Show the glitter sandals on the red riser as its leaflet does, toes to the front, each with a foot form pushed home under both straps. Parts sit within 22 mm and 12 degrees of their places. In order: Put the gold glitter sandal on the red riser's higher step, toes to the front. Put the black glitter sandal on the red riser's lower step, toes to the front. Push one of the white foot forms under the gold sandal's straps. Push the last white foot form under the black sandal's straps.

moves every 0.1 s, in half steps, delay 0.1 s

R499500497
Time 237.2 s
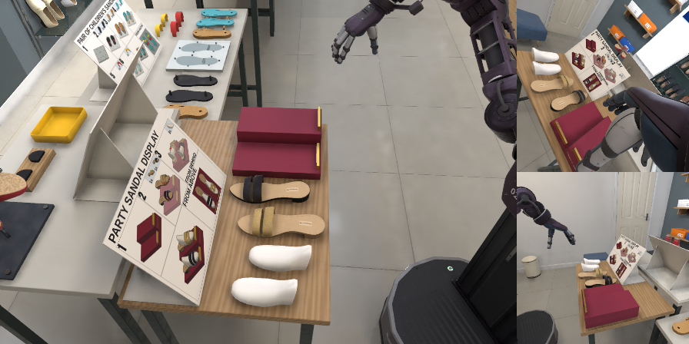C547 R558636473500600500405500469080t513490603i518589604m503590605r489590602l476588586e638620496

B501498504
B503493515
B506487530
B510480546
B513475558
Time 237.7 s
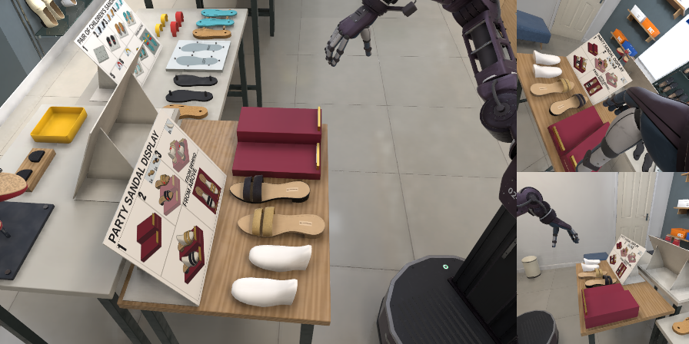C547 R549636468500600500408500461080t513490603i518589604m503590605r489590602l476588586e627620497

B515470568
B516468574
B517467578
B517468576
B516469572
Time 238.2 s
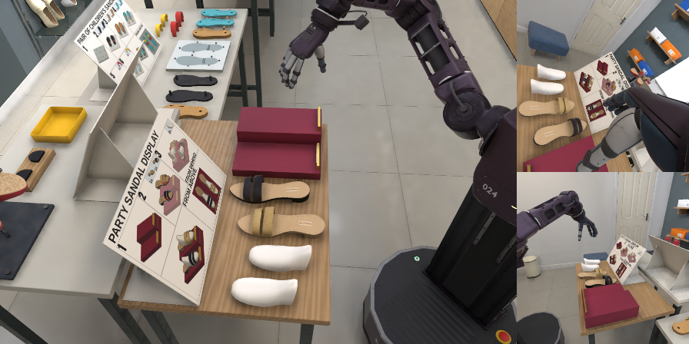C547 R519636446500600500421500439080t513490603i518589604m503590605r489590602l476588586e587620494

B514472563
B512477553
B509482541
B505489525
hold
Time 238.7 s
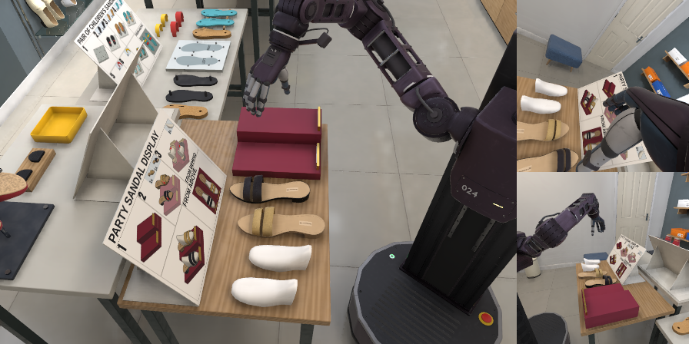C547 R503636428501600500432500426080t513490603i518589604m503590605r489590602l476588586e562619487

hold
hold
hold
hold
hold
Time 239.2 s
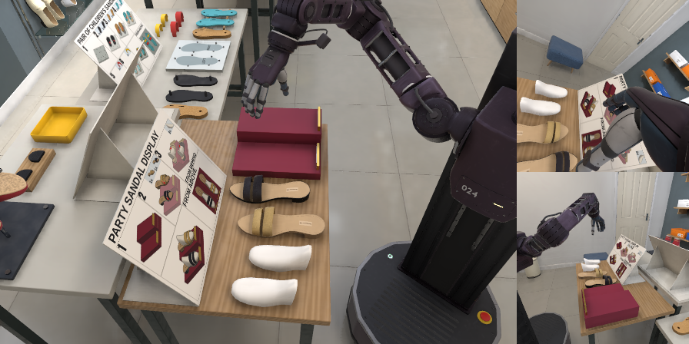C547 R503636428500600500432500426080t513490603i518589604m503590605r489590602l476588586e562620487

hold
R508526488500492500500e509498504
R512558482500486500500e510508510
R518594474500478500500e506528516
R522614469500472500500e496542517
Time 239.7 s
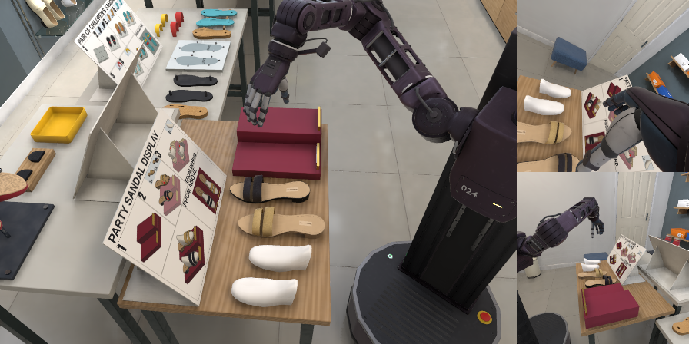C547 R505645426500600500438500421080t513490603i518589604m503590605r489590602l476588586e564621489

R522624464500468500500
R524626461500468500500
R526626462500468500500
R526626462500468500500
R525626464500468500500
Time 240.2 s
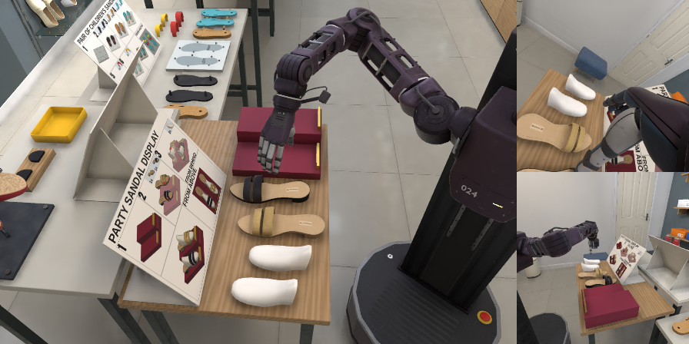C547 R511675417500600500461500408080t513490603i518589604m503590605r489590602l476588586e560631490

R525626464500468500500
R525624464502470501500
R524618465502472501500
R519594472500476500500
R514570480500482500500
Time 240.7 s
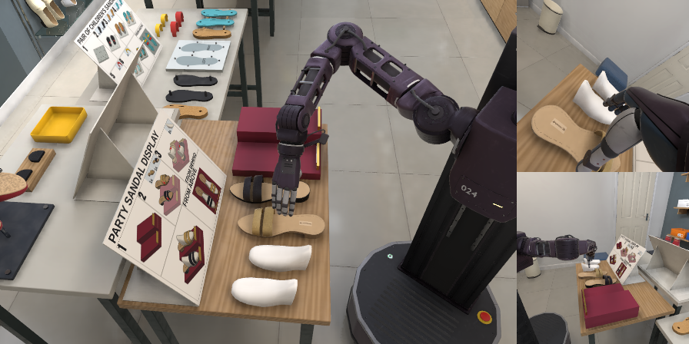C547 R516703410500600500484500401080t513490603i518589604m503590605r489590602l476588586e551638486

R510538490
hold
hold
hold
hold
hold
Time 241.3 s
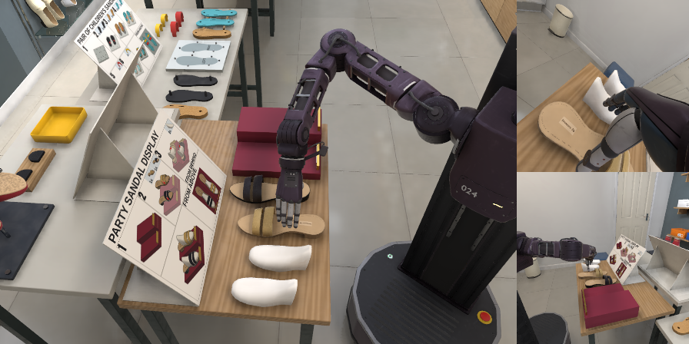C547 R517708409500600500488500401080t513490603i518589604m503590605r489590602l476588586e549640485

hold
R501498496
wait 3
R502524497
R502548497
R502568497
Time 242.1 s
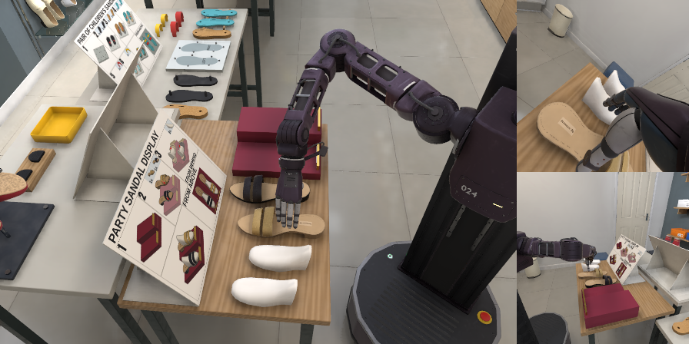C547 R517710408500600500488500401080t513490603i518589604m503590605r489590602l476588586e547641484

R501568498
R503560499
R503546499t500505501i500495501m500494500r500494500l500496502
R501528498t500511501i500488501m500488500r500488500l500491504
R501514498t500512501i500487501m500488500r500488500
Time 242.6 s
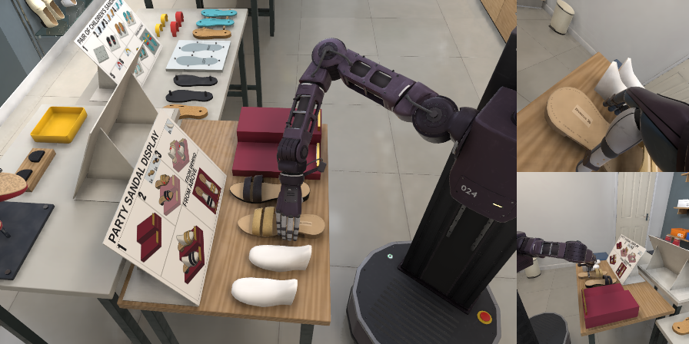C547 R517724408500600500488500401080t513493604i518585605m503586605r490586602l476585587e543645481

Rt500512500i500489500m500488500r500488500l500495503
Rt500511500i500489500m500488500r500497500l501489502
Rt500506501i500499500m500500499r500499500l501495502
Rt500519500i500496500m500499499r500498500
Rt501532497i500490500m500496499r500496500
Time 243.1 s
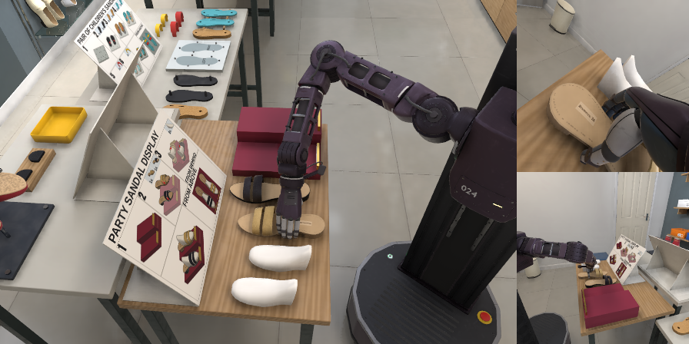C547 R517725408500600500488500401060t513501605i518573606m503576605r489578602l477574592e543645481

Rt500532496i499486500m500492500
Rt500531494i499482498m500488499r501494500l500497500
R501496498r501493500
R501486498m501488499
R501474498t499531495i500484499m501489499
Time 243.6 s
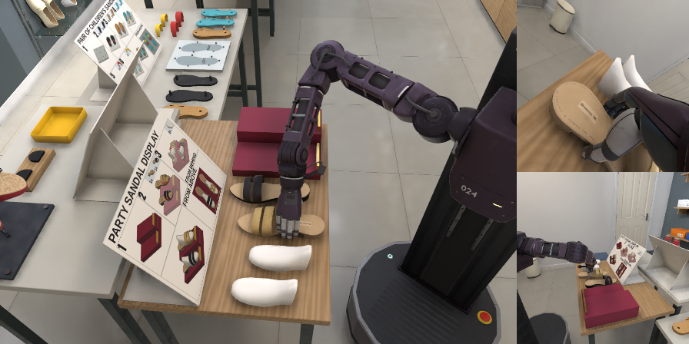C547 R517725408500600500488500401056t514505605i517573605m503575605r489578602l477571592e543645481

R502452497
R502434497
R503426499
R503434499
R503458499
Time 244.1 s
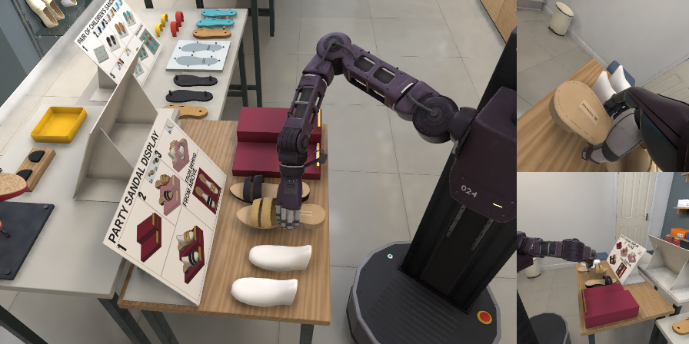C547 R517711408500600500488500401056t513505605i518572605m503575605r489578602l477571592e548640484

R501480498
hold
hold
hold
R498482513499516502500
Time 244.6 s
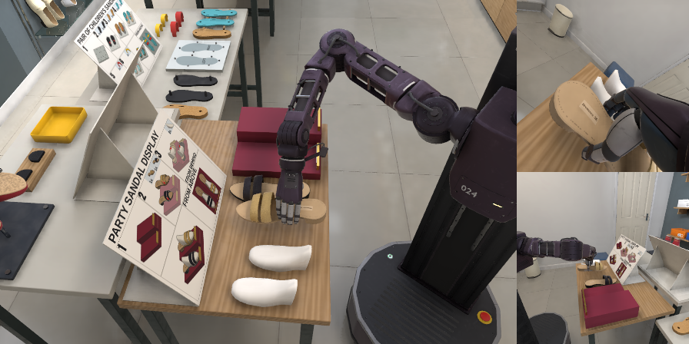C547 R517709408500600500488500401056t513505605i518572605m503575605r489578602l477571592e548640485

R495466533499534502500
R492460558501556503500
R492466572502568501500e567436527
R488474581502578501500t498532495m500490499e569440523
R488478581502580501500e564460520
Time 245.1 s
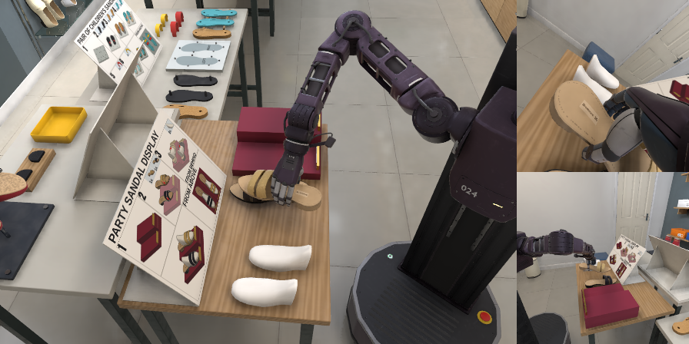C547 R515702422499600501447500415056t513505605i518572605m503575605r489578602l477571592e561628490

R486482580502580501500e562484526
R488486581502582501500
R488488581502580501500
R488490581502580501500
R485490582502580501500
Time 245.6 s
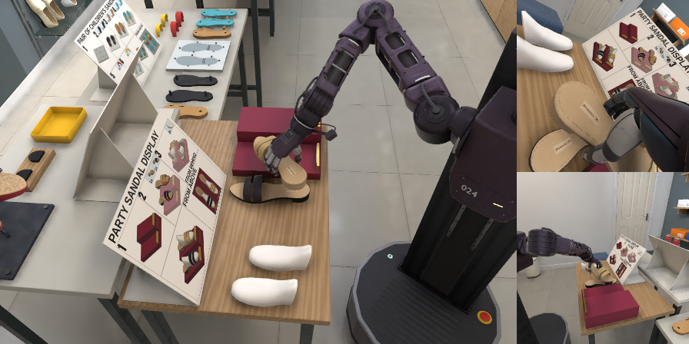C547 R512699441499600502407500464056t512505605i517572605m503575605r490578602l477571592e574627496

R485492582502582501500t501532495
R485494582503582499500
R485494582503582499500
R485496582504582498500e492510502
R487496583504582498500e485506497
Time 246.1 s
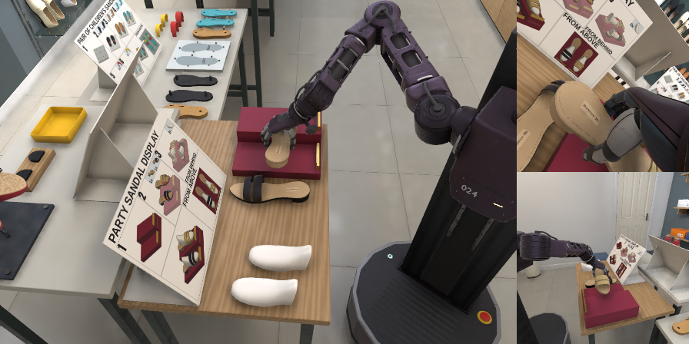C547 R508697461501600502404500529056t512505605i517572605m503575605r490578602l477571592e577629497

R487498583504582498500e473484486
R487498583504582498500e463456472
R486498580504580498500e453446463
R486500580502580497500e449450458
R485502582501580498500t502532495e444458454
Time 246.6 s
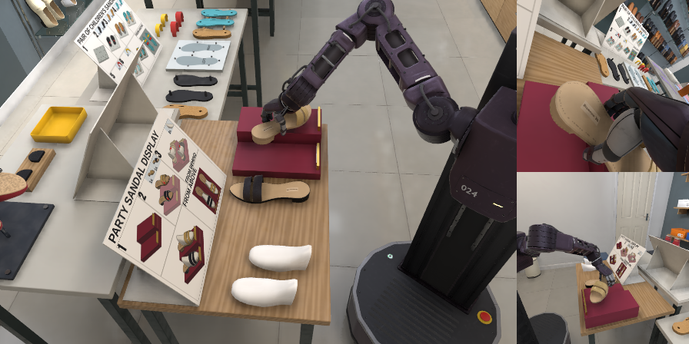C547 R505697481504600502443500582056t512505605i517572605m503575605r490578602l477571592e569621491

R485504582501580498500e441468452
R486504580503578499500e436478451
R488508574503574499500e436494456
R490518556501556498500e447512471
R493526539501538498500
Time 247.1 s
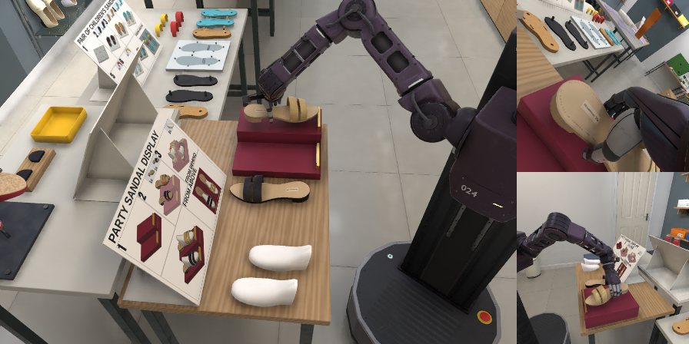C547 R502700499506600500500500600056t513505605i517572605m503575605r490578602l477571592e556617481

R498534518501518498500
R501536506t500524497i500489499m500493499r500495500
R503526499t500508500i500496500m500497500r500498500
R501514498t500499500i500501500m500501500r500501500l500501500
Rt500497500i500503500m500503500r500504500l500502500
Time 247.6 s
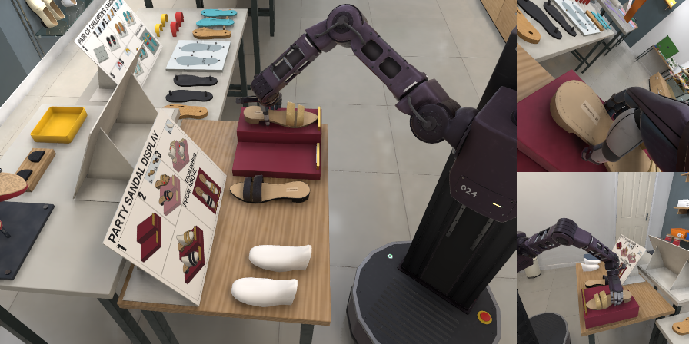C547 R501707502506600499508500600058t513503605i518573605m503576605r489578602l477572592e552622481

Rt500496500i500505500m500505500r500505500l500505499
Rt500486498i500514499m500514500r500510500l500514494
Ri500512499m500512500
Rt500492499r500506500l500509496
Ri500503500r500502500
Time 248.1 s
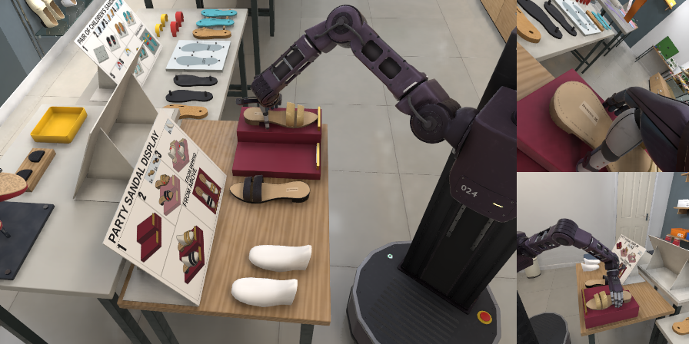C547 R501707502506600499507500600080t513489603i518587605m503590605r489590602l477586586e552622481

Ri500502500
R502494497
R502470497m501500500l500501500
R502440494e511458484
R503420468e506432460
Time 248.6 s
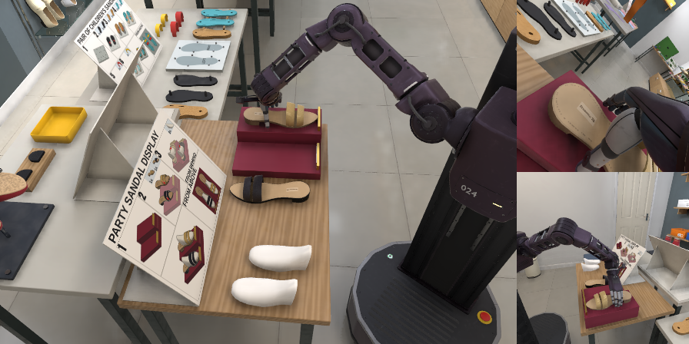C547 R501702502507600499507500600080t513489603i518589604m504590605r489590602l477587586e553619480

R506420431499500497500e494420438
R509446392499500494500e482432424
R510476369500500493500e471456426
R510506361500500493500e460476424
R512522360498500492500e453490427
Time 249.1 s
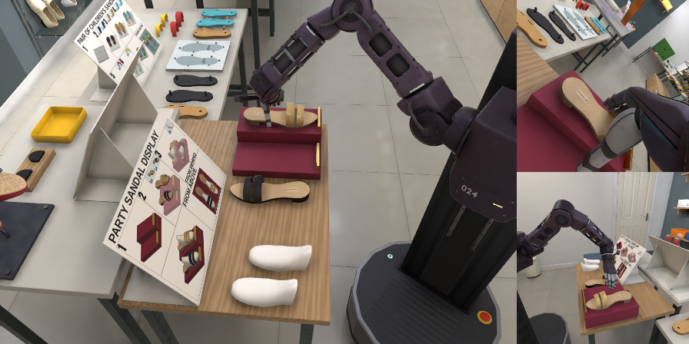C547 R503691479510600500507499600080t513489603i518589604m504590605r489590602l477587586e549604464

R513532361498500492500e449502426
R512538363497500493500e448510420
R513544365497500493500e446520419
R512550373497500493500e447532425
R510550398
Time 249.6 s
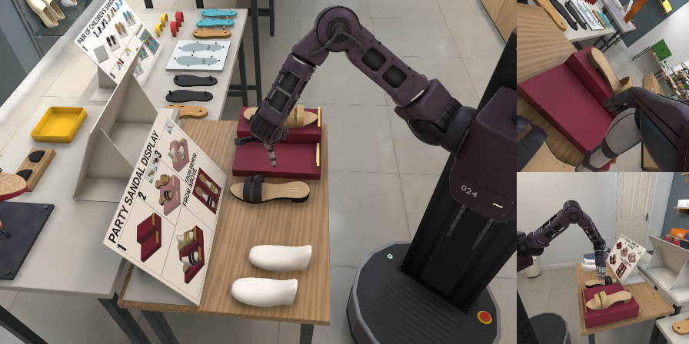C547 R506701447516599500507499600080t513489603i518589604m504590605r489590602l477587586e537607445

R507546430498500496500
R504530462
hold
hold
R503498499
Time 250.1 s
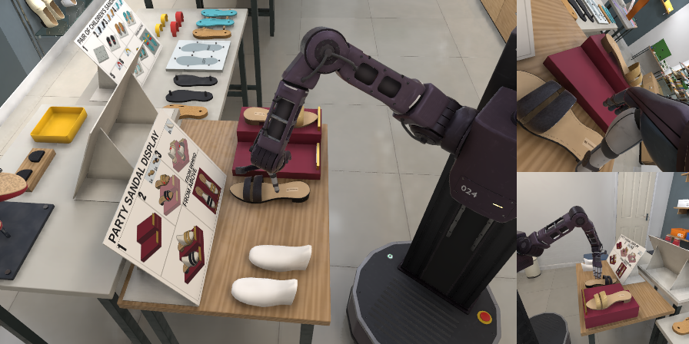C547 R507707438518598499507500600080t513489603i518589604m504590605r489590602l477587586e532611439

hold
hold
R500522500
R500548500
R500568500
R500572500
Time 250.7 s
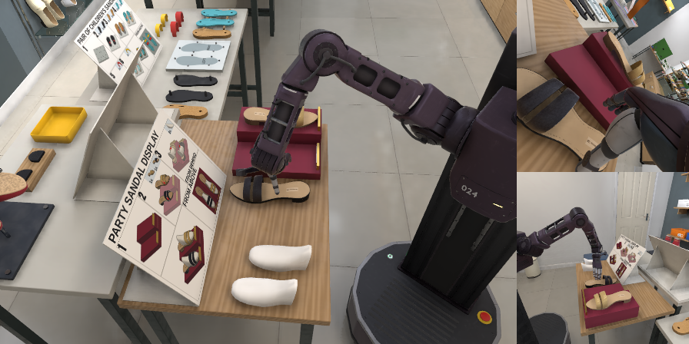C547 R507713438518598499507500600080t513489603i518589604m504590605r489590602l477587586e529616438

R501560498
R503546499t500506501i500495501m500494500r500493500l500495503
R503526499t500512501i500488501m500488500r500487500l500490505
R503514499t500515501i500489500m500488500r500488500l500490504
Rt500513500i500496499m500488500r500488500l500489502
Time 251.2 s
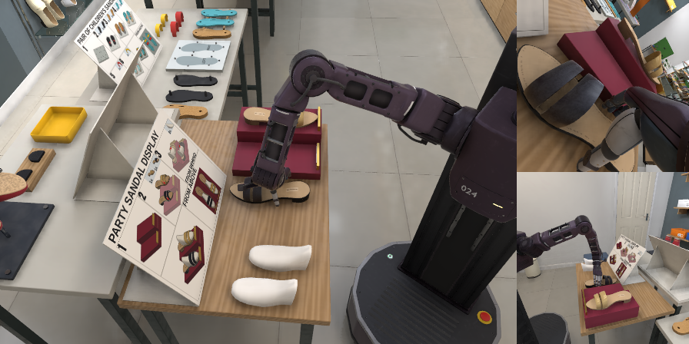C547 R507724438518598499507500600070t513498604i518580606m504581605r489580602l477579590e526624436

Rt499502500i500508499m500488500r500488500l500493501
Rt500507501i500496501m499500500r500499500l500501500
Rt500522500i500487501m500498500r501499500
Rt501535496i500480500m500496499r501498500
Rt501535495i499483500m500492499
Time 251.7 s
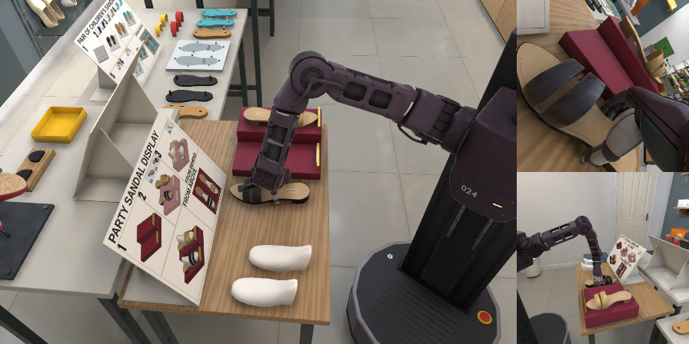C547 R507725438517598499507500600062t513503605i518578606m503576605r489575602l477575592e525624436

R502498501m500491499r500495500
R502496501i499482499
R502486501
R503472499
R501450498
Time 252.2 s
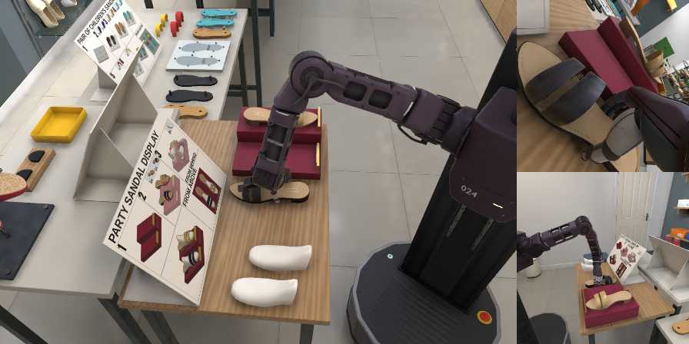C547 R506724438518598499507500600060t513504605i517578605m503576605r489575602l477575592e526622436

R501434498
R501426498t501531494i500480500m501489499r500494500l500498500e527450514
R504434501500502500500e525456510
R503458499
R501480498t501532493i500481499m500491499l500498501
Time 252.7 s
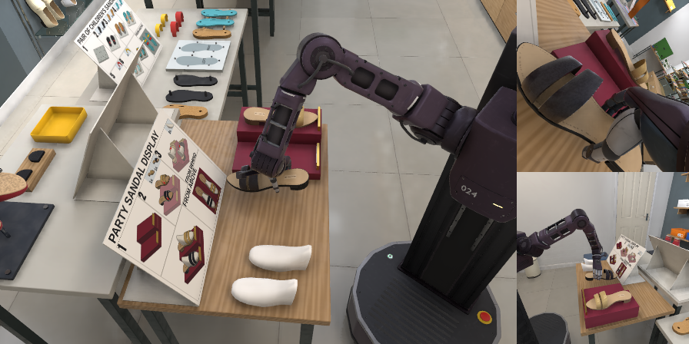C547 R507709438517598498507500600057t513505605i517576605m504574605r489573602l477573591e532612439

hold
hold
Rt501533494l500499500
hold
hold
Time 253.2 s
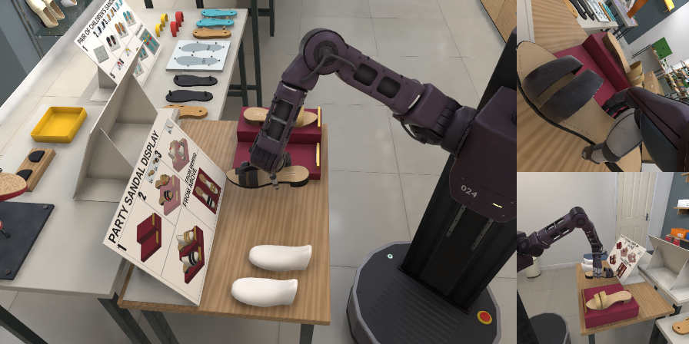C547 R506708438518598499508500600057t513505604i517576605m503574605r489573602l477573592e532612439

R504498501
hold
hold
hold
R500498507502478501500
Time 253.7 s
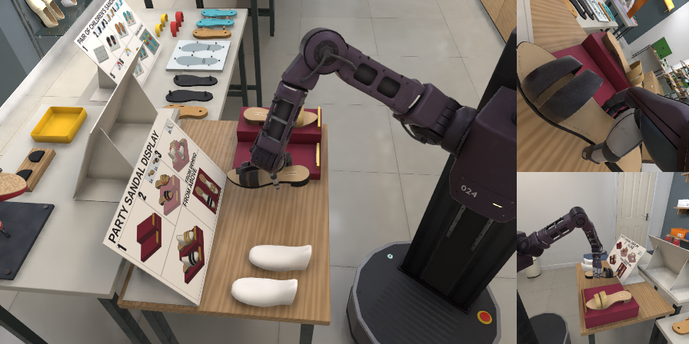C547 R507708438518598499508500600057t513505604i517576605m503574605r489573602l477573592e532612439

R497500515502454501500
R497500522501434503500
R497500525501426503500e518486537
R498500528501422503500e520488545
R495502528501420503500
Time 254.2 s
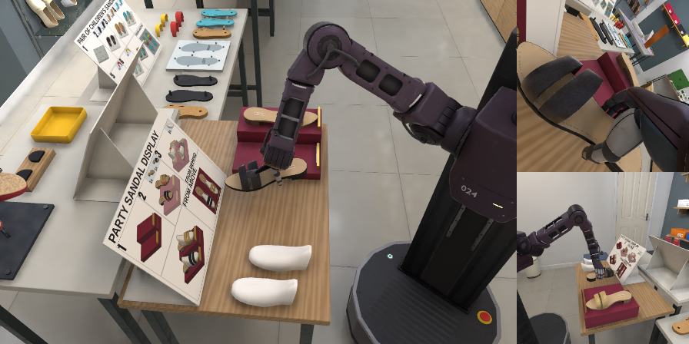C547 R506709442515599506466499594057t513505604i517576605m503574605r489573602l477573592e535609444

R495500528501420503500
R496500527501420503500
R498500528501420503500
R498500528501422503500
R498500528501422503500e536496557
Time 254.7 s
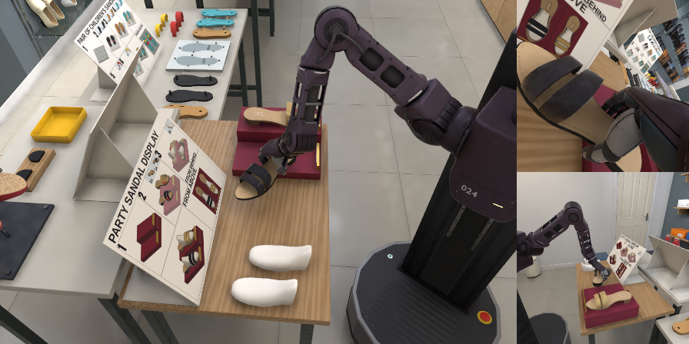C547 R504709450507599514416498554057t513505604i517576605m503574605r489573602l477573592e542606455

R496500527501420503500e542500563
R498500528499420502500e546506571
R497500529498420503500e552514580
R497500529498420503500
R497500529499420502500
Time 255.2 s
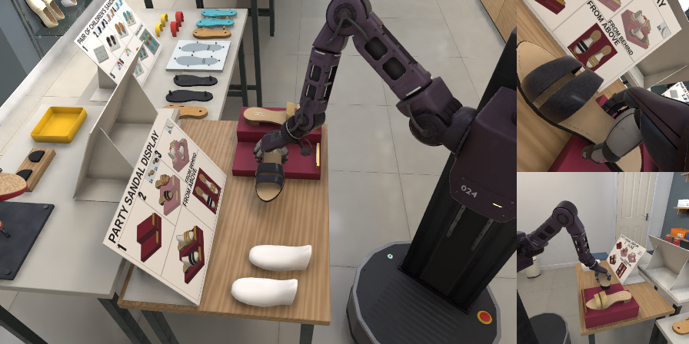C547 R503710456496599514400497492057t513505604i517576605m503574605r489573602l477573592e553607471

R496500531499420502500
R496500531499422502500t500533494m501491499l499499500
R496502531499422502500
R497502529500422500500
R495502528498422499500
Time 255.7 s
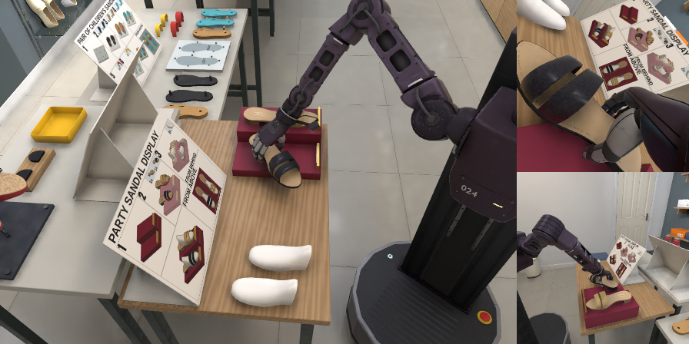C547 R502711464488599507425496434057t513505604i517575605m504574605r489573602l477573591e570625494

R493500527498420499500
R492498526496422499500
R493500524497424498500
R495504518498440499500
R496512512500458500500
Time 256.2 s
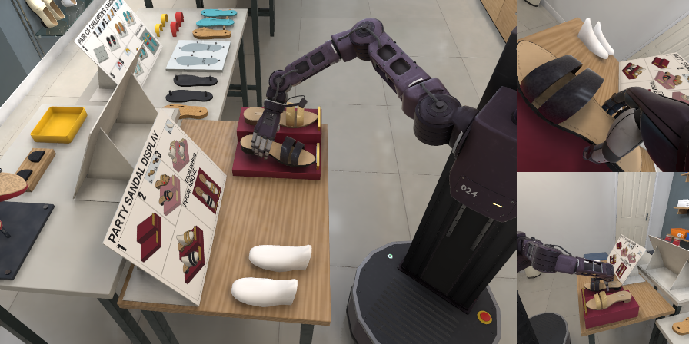C547 R500712471487599497479495402057t512505604i517575605m504574605r489573602l477573591e567643497

R498522503500478500500
R500532500t500525497i500487500m500494499r501496500
R499526497t500509500i500495500m500498500r500499500l500499500
R499514497t500499500i500501500m500501500r500501500l500501500
R499502497500500500500t500497500i500503500m500503500r500504500l500503500
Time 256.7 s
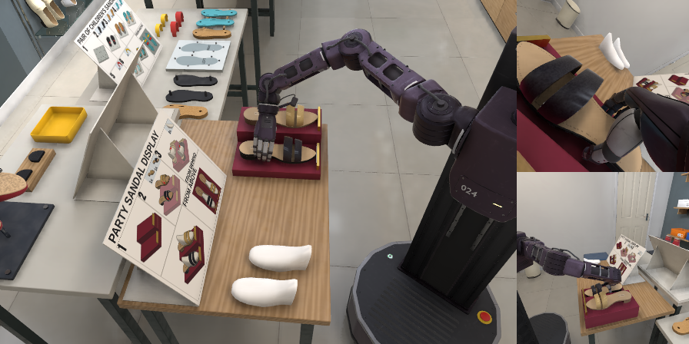C547 R500718472488599495493494400059t512504604i518576605m504574605r489573602l477573591e563647495

Rt500496500i500505500m500505500r500505500l500504499
Rt500485498i500511499m500515500r500515500l500510496
Rt500485498m500513500l500509496
Rt500491499i500504500m500508500
Rt500499500i500502500l499505497
